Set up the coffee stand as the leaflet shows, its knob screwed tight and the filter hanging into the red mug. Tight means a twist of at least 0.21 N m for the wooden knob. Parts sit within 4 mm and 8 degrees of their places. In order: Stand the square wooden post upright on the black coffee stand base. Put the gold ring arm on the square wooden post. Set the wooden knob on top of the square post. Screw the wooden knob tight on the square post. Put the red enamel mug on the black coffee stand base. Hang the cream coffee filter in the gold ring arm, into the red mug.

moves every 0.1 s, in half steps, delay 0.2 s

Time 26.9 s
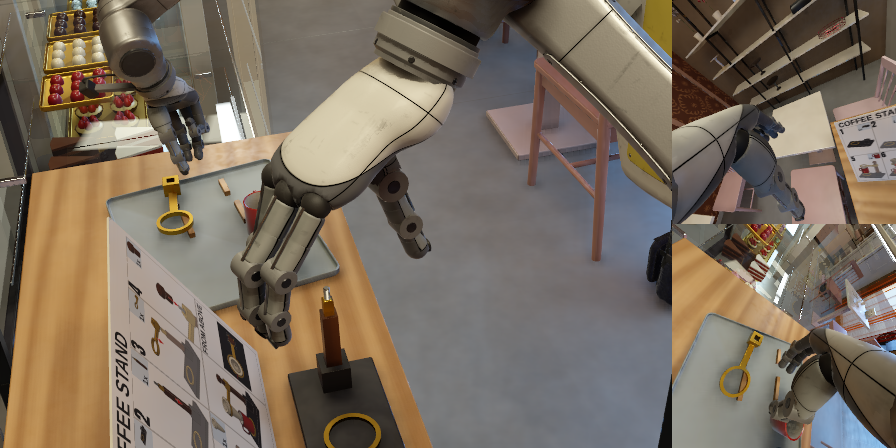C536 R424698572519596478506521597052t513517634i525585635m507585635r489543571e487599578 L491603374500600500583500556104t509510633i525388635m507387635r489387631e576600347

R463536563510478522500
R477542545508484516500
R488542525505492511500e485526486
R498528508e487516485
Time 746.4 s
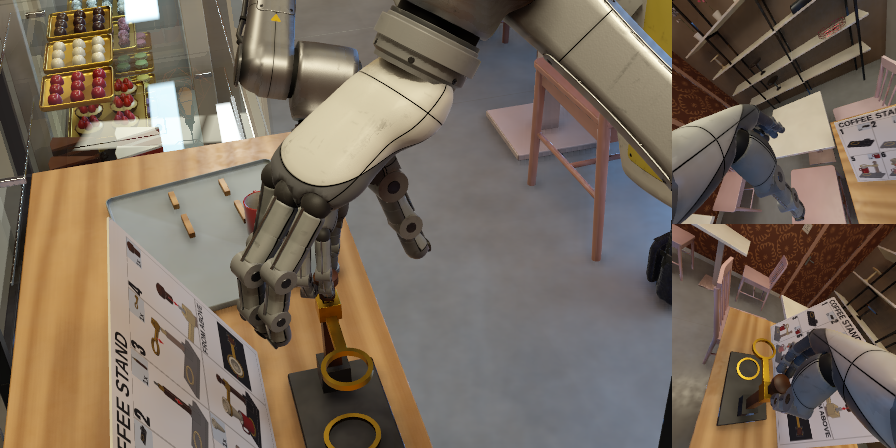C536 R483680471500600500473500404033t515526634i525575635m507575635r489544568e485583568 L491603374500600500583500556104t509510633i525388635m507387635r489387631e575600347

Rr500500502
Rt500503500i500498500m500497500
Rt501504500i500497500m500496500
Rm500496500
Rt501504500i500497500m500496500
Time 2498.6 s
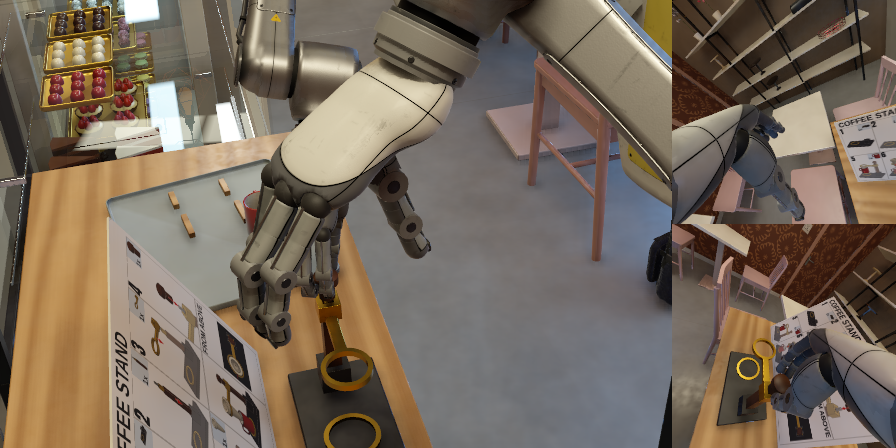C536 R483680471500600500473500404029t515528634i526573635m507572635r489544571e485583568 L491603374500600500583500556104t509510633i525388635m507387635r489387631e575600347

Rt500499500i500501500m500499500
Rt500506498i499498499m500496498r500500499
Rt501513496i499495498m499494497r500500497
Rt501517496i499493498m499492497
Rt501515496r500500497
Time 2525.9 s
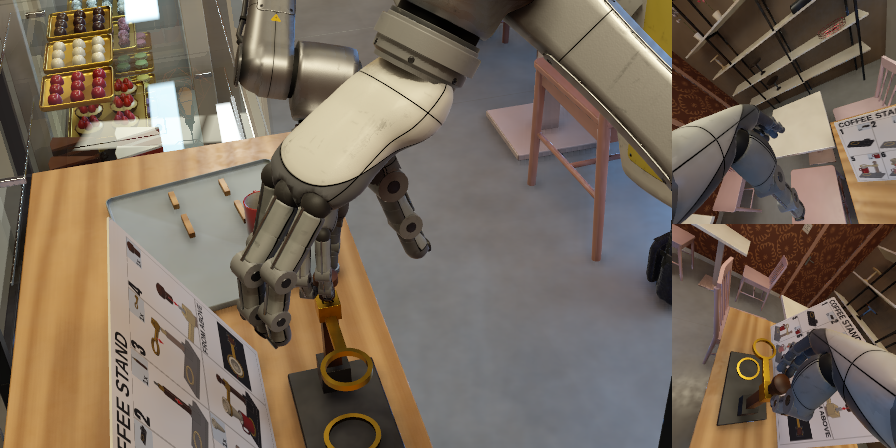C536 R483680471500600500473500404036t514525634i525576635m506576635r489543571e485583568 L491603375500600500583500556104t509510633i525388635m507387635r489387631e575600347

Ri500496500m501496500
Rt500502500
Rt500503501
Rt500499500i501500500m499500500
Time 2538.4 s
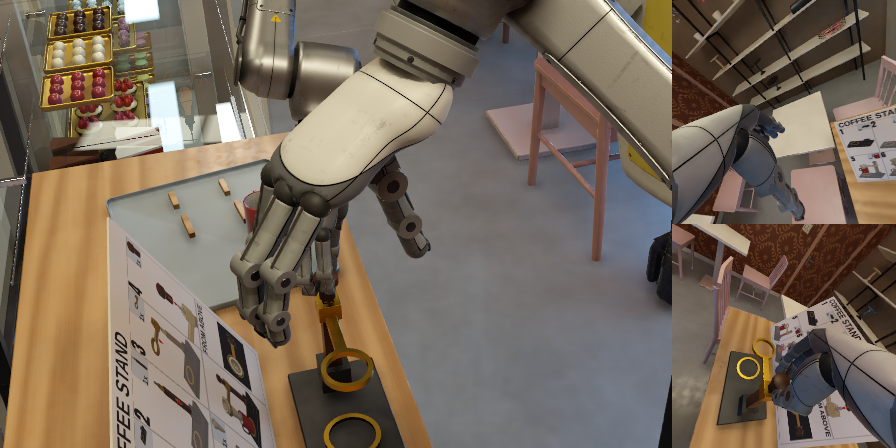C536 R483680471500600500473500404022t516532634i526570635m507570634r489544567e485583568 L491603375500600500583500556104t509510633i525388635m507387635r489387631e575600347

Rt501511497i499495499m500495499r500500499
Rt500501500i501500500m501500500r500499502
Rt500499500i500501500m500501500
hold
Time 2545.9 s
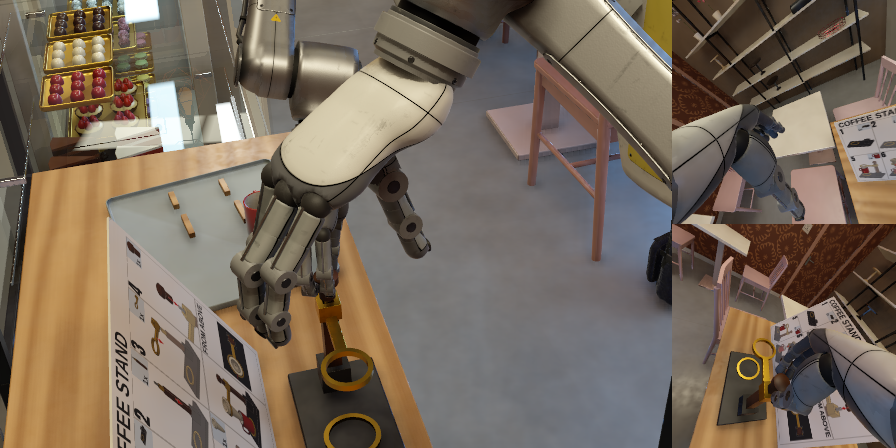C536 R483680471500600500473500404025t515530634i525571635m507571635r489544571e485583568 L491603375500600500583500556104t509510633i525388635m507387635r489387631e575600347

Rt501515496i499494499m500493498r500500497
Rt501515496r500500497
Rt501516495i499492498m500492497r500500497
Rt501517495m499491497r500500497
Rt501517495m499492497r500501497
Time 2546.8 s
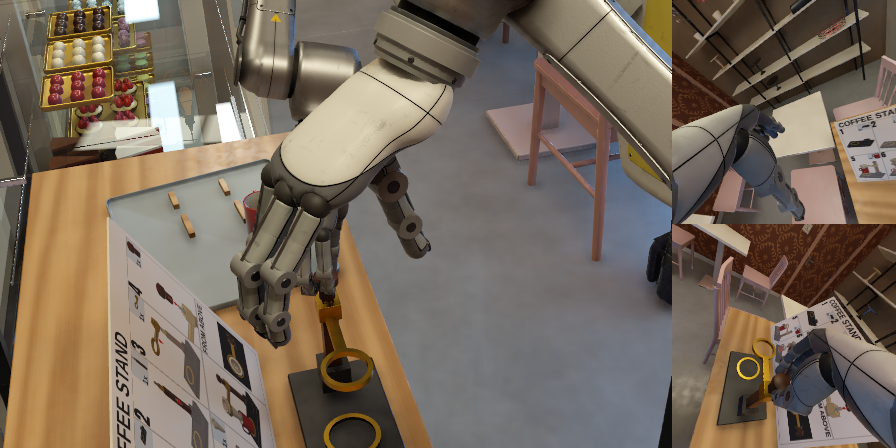C536 R483680471500600500473500404022t515532634i526569635m506570635r489545563e485583568 L491603375500600500583500556104t509510633i525388635m507387635r489387631e575600347

hold
Rt500501500i500501499m500501500
Rt500500499i500502500m500502500
Rt499497500i500505500m500505500
Rt499496500i500504500
hold
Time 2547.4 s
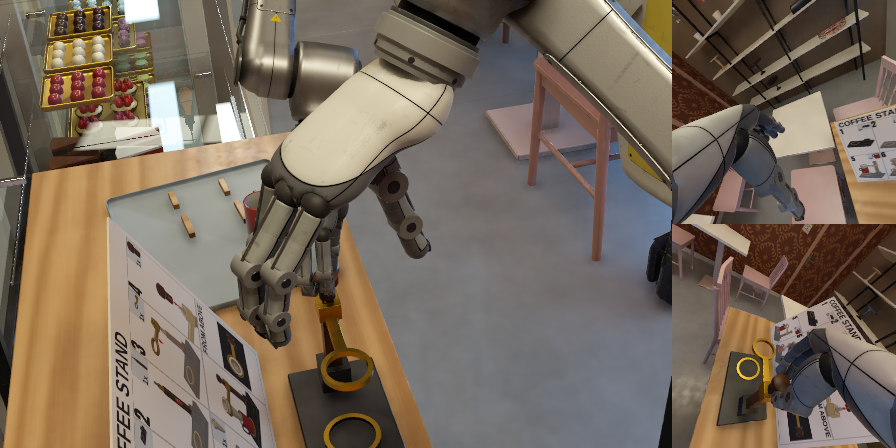C536 R483680471500600500473500404027t515529634i526572635m507572635r489544565e485583568 L491603374500600500583500556104t509510633i525388635m507387635r489387631e575600347

Ri500501500r500500503
Rr500500504
Ri500501500r500500505
Rm500501500
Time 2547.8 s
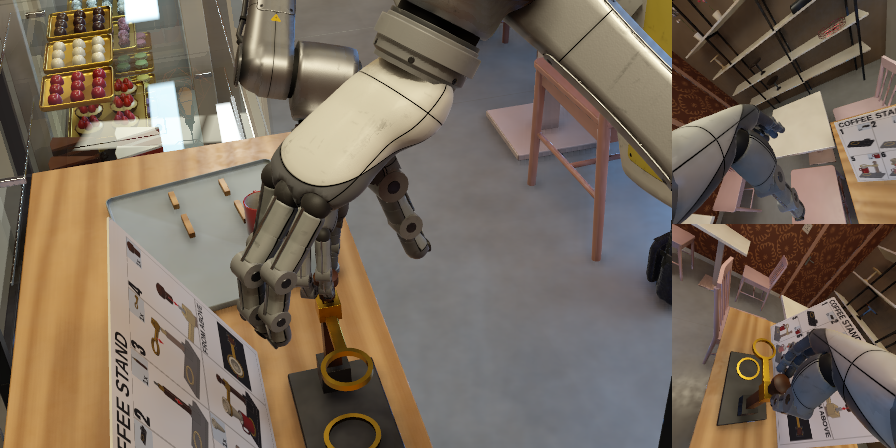C536 R483680471500600500473500404034t514525634i526575635m507576635r489543567e485583568 L491603374500600500583500556104t509510633i525388635m507387635r489387631e575600347

hold
Rt500503500i500498500m500497500r500500501
Rt501504500i500497500m500496500
Rt501504500m500496500
Rt501504500i500497500m500495500
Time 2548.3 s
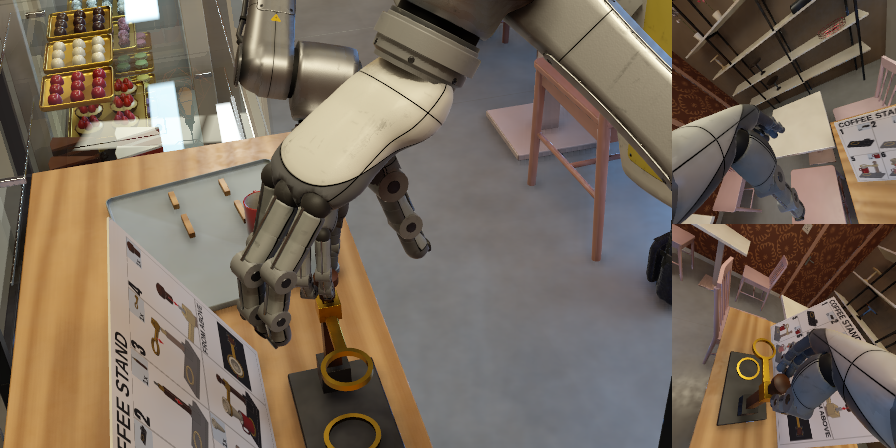C536 R483680471500600500473500404035t514525634i526576635m507576635r489543571e485583568 L491603375500600500583500556104t509510633i525388635m507387635r489387631e575600347

Ri500497500
Rt500499500i500497500m500497500
Rt500499500i500499501m500499500
Rt501509498i499498500m500496499r500500499
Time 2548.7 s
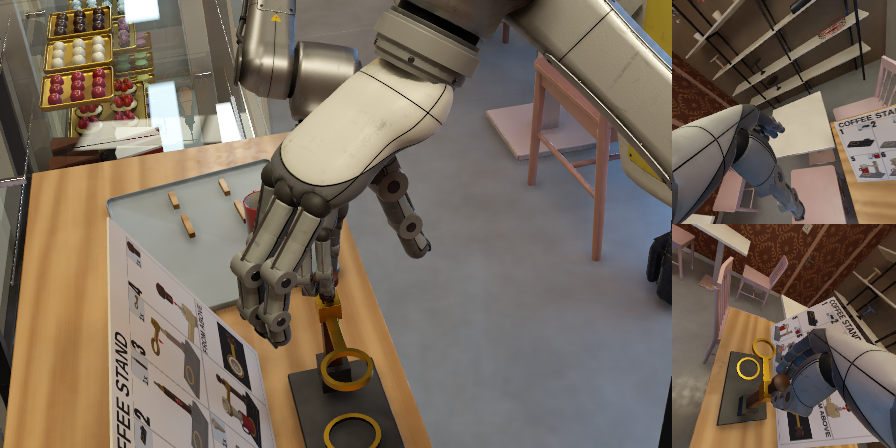C536 R483680471500600500473500404026t515529634i526572635m507571635r489543571e485583568 L491603375500600500583500556104t509510633i525388635m507387635r489387631e575600347

Rt502519495i499494498m499492497r500500497
Rt502525492i499491496m499489495
Rt501519495i499493498m499490496r500500497
Rt501515496i499494499m500491497r500500497
Rt501515496r500500497
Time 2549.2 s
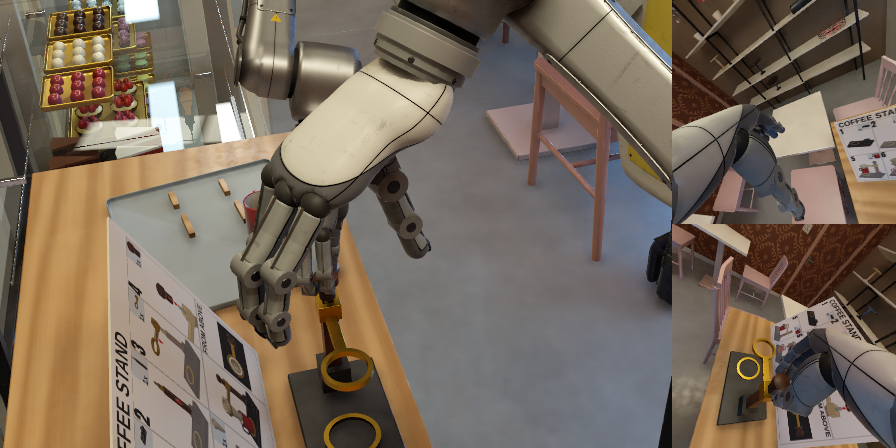C536 R483680471500600500473500404022t516532633i526570634m506569635r489543568e485583568 L491603375500600500583500556104t509510633i525388635m507387635r489387631e575600347

Rt501515496r500501497
Rt500514496i499495498m500492497r500501497
Rt500507498i500497499m500496498r500500499
Rt500501500i500501500m499500500r500499502
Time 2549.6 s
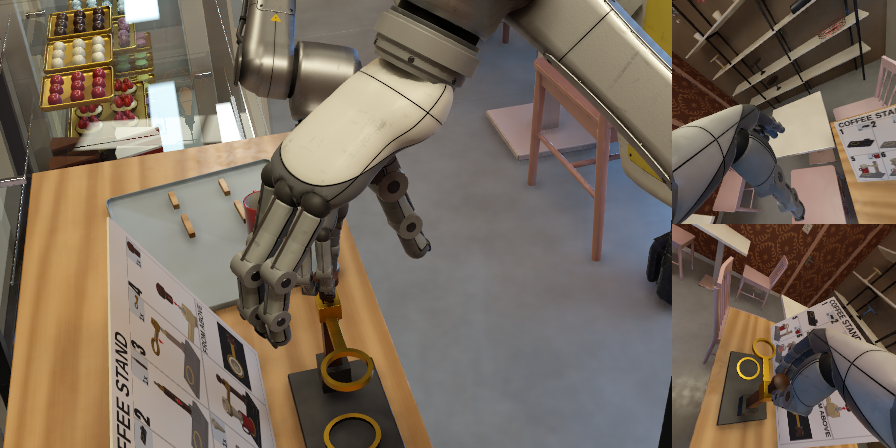C536 R483680471500600500473500404022t515531634i525570635m507569635r489544565e485583568 L491603375500600500583500556104t509510633i525388635m507387635r489387631e575600347

Rt500499500m500501500
Ri500501500m500501500
Ri500501500m500501500
Rt500499500i500502500m500501500
Rt499496500i500505500m500505500
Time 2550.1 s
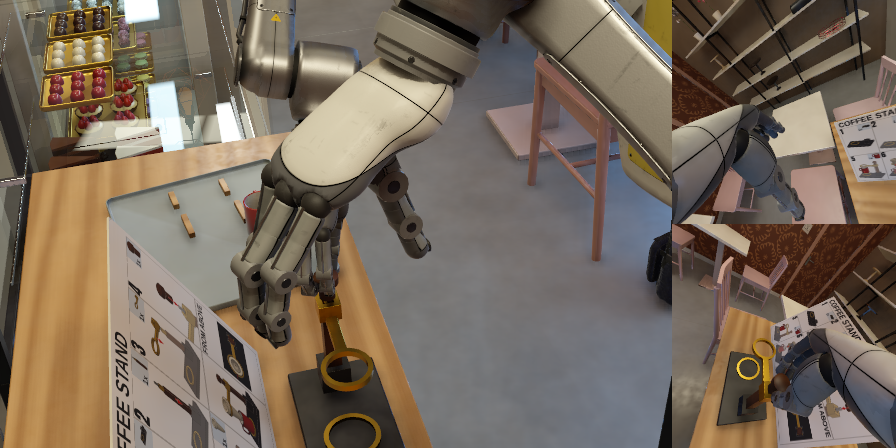C536 R483680471500600500473500404027t515529634i525572635m506571635r489543566e485583568 L491603374500600500583500556104t509510633i525388635m507387635r489387631e575600347

Rt499495500m500505500r500500502
Rr500500504
Rt500499500r500500504
hold
Ri500501500r500500502
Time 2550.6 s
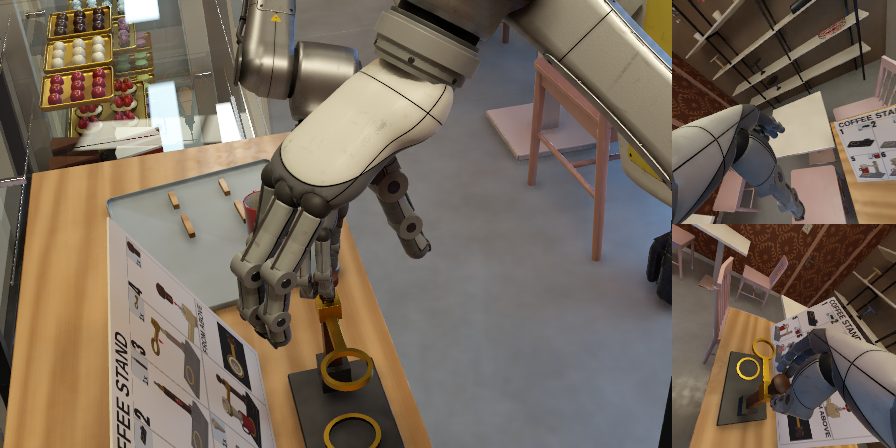C536 R483680471500600500473500404036t514524634i526576635m506576635r489543569e485583568 L491603374500600500583500556104t509510633i525388635m507387635r489387631e575600347

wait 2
Rt501503500i500497500m500496500
Rt501505500i500496500m500495500
Rm500495500
Rt501504500i500496500m500495500
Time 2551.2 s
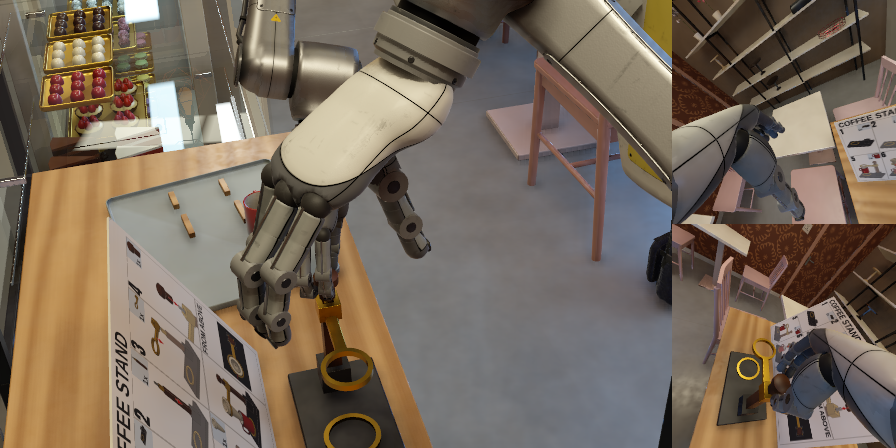C536 R483680471500600500473500404033t515526634i526575635m506574635r489543571e485583568 L491603374500600500583500556104t509510633i525388635m507387635r489387631e575600347

Rt500499500i500496500
Ri500496500m500499500
Rt500506499i500499500m500497499r500500499
Rt501512497i499498499m500495497r500500497
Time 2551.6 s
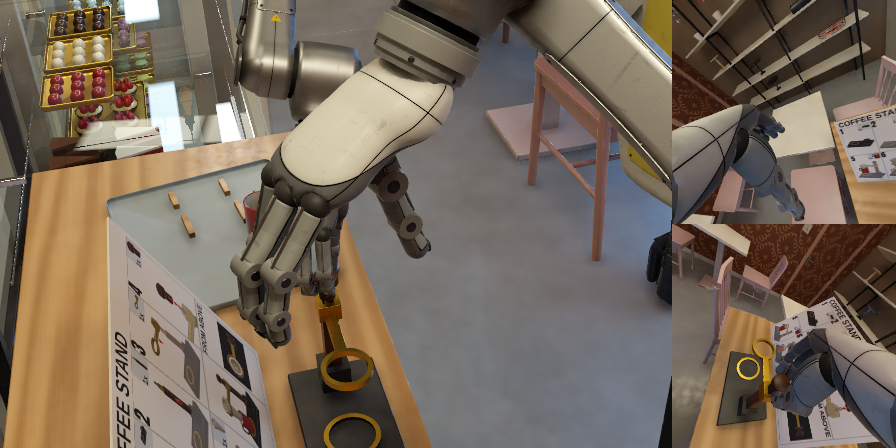C536 R483680471500600500473500404026t515528634i526570635m506570636r489543571e485583568 L491603375500600500583500556104t509510633i525388635m507387635r489387631e575600347

Rt501513497i499497499m500494498
Rt501513496i499495498m500493497r500500497
Rt501514496i499494498m500492497r500500497
Rt500507498i500497499m500496498r500500499
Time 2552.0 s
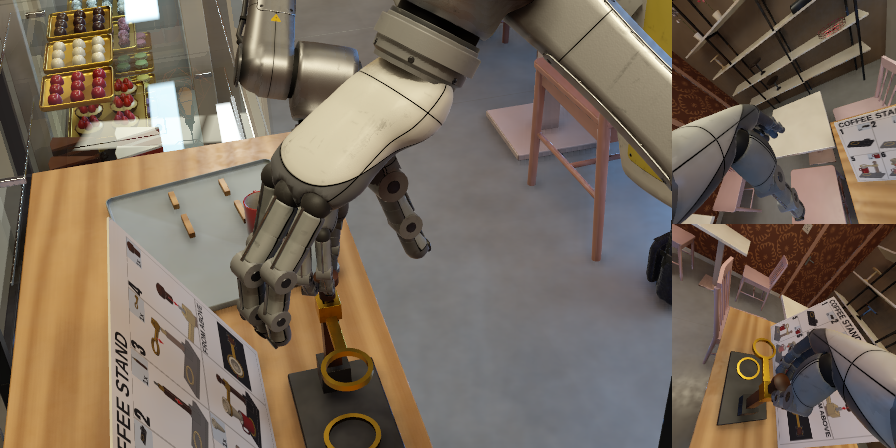C536 R483680471500600500473500404023t515531634i525570635m506569635r489543568e485583568 L491603375500600500583500556104t509510633i525388635m507387635r489387631e575600347

Rt500499500i500501500m500501500r500500502
Rr500500502
Rt500499500i500501500m500501500
Ri500501500m500501500
Rt500499500i500502500m500502500
Rt499496500i500504500m500504500
hold
Rt500498500m500503500r500500501
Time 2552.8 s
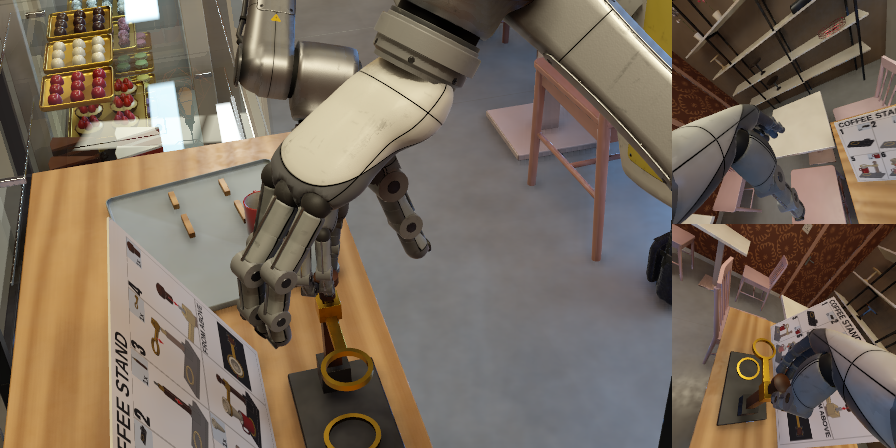C536 R483680471500600500473500404029t515528634i525573635m506573635r489543569e485583568 L491603374500600500583500556104t509510633i525388635m507387635r489387631e575600347

Ri500501500m500502500r500500502
Ri500501500
Rt500499500m500501500
Ri500501501r500500501
hold
Rt500503500i500499500m500497500
Ri500495500m500495500
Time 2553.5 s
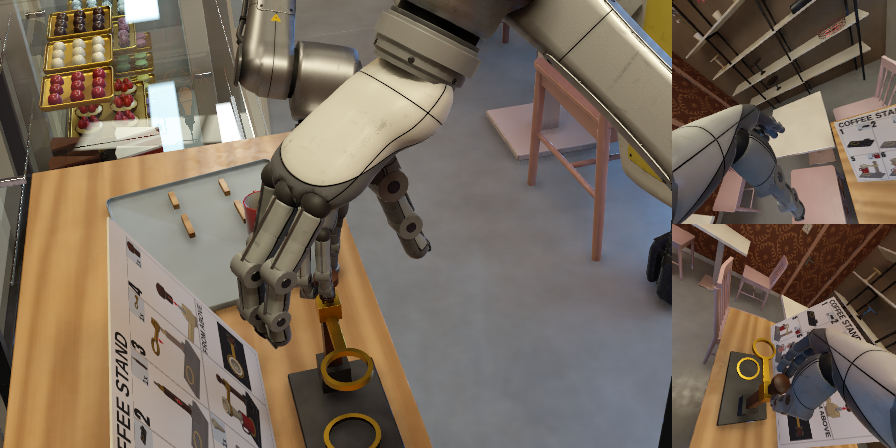C536 R483680471500600500473500404036t514525634i525576636m507576635r489543571e485583568 L491603374500600500583500556104t509510633i525388635m507387635r489387631e575600347

Rt501504501i500495500
Ri500496500m500495500
Rt500503500i500496500
Ri500498500m500499500
Rt501510497i500495499m500496498r500500498
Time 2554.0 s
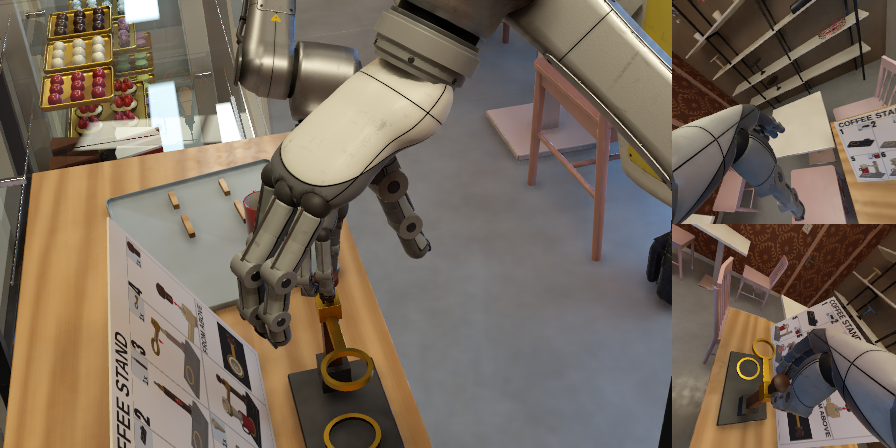C536 R483680471500600500473500404026t515529635i525571635m507571635r489543571e485583568 L491603375500600500583500556104t509510633i525388635m507387635r489387631e575600347

Rt501516496i499493498m500493497r500500497
Rt501515496r500500497
Rt501515496i499492498m500492497r500500497
Rt501515496r500500497
Rt501515496r500500497
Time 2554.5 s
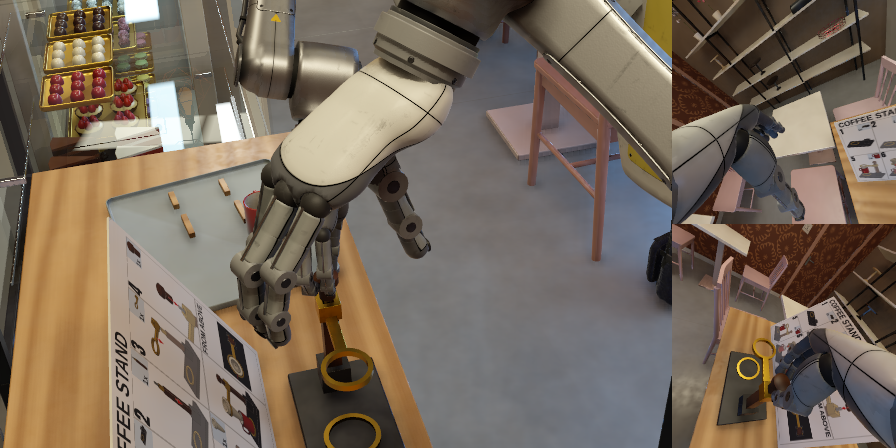C536 R483680471500600500473500404022t515531634i526569635m507570635r489543568e485583568 L491603375500600500583500556104t509510633i525388635m507387635r489387631e575600347

Rt501514496m500493498r500501497
Rt500507498i499497499m500497499r500500499
Rt500501500i500501500m499500500r500500502
Rt500499500m500501500
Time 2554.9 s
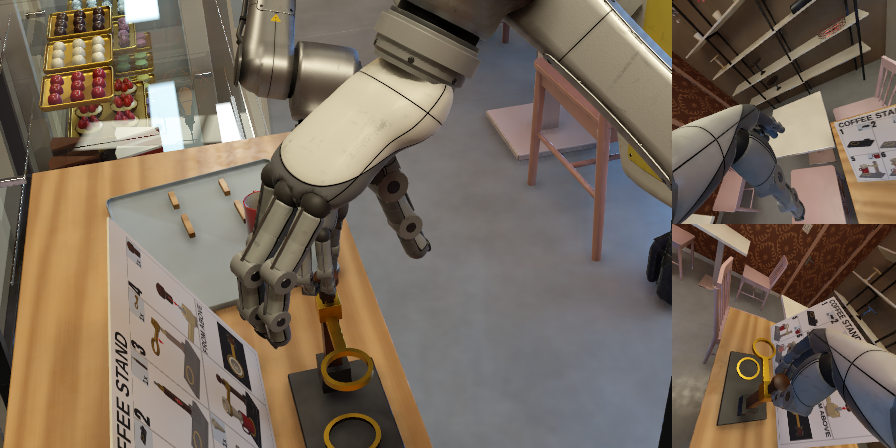C536 R483680471500600500473500404022t515531634i526569635m507569635r489544564e485583568 L491603374500600500583500556104t509510633i525388635m507387635r489387631e575600347

Ri500501500
Rt500499500i500501500m500501500
Ri500501500m500501500
Rt499496500i500505500m500506500
Rt499495500i500506500r500500502
Rt499496500r500500503
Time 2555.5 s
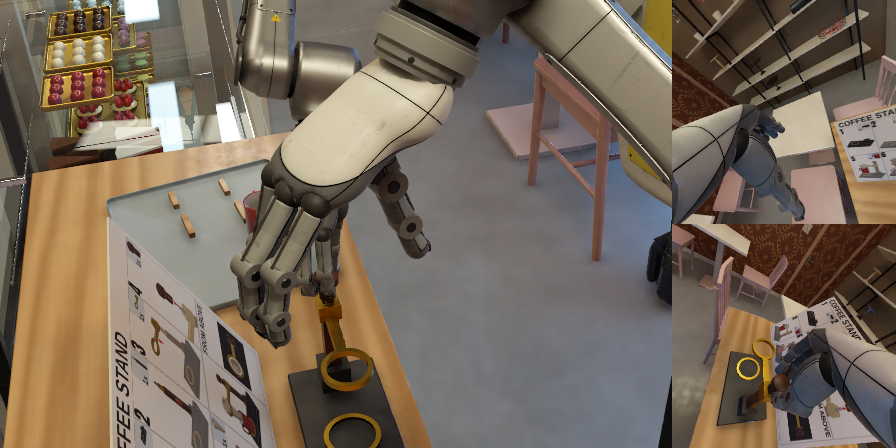C536 R483680471500600500473500404028t515528634i526572635m507572635r489544567e485583568 L491603374500600500583500556104t509510633i525388635m507387635r489387631e575600347

Rt500499500r500500503
Rr500500502
Rr500500502
hold
hold
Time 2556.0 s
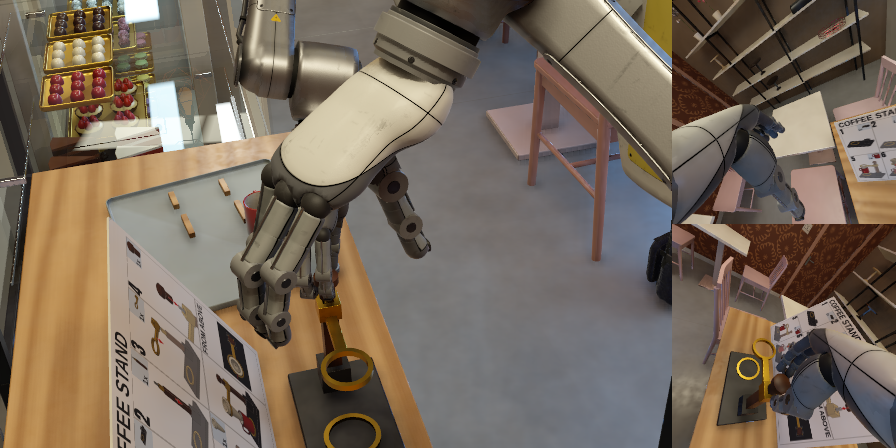C536 R483680471500600500473500404036t514525634i526577635m507577635r489543571e485583568 L491603374500600500583500556104t509510633i525388635m507387635r489387631e575600347

Rt501504500i500496500m500497500
Rt501505500i500495500m500495500
Ri500495500m500495500
Rt501504500i500495500m500495500
Rt500500499i500499500m500499500
Rt500506498i499497499m500498499r500500499
